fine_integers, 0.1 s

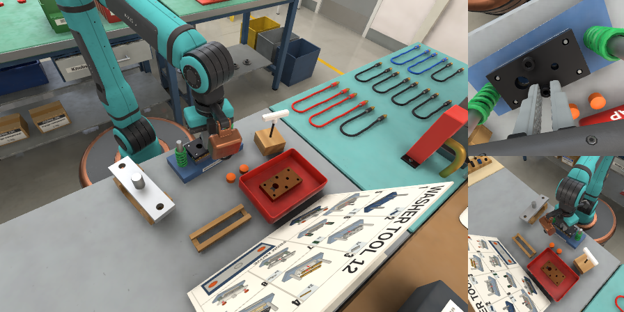R 489 141 75, 0 0 -100, 12 99 0, 12. Camera 892 -63 575, -51 37 -77, 52 85 6
48937,14094,7518,1955,31347,5,1221

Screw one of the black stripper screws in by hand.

48894,14164,7515,8961,30112,-5,933
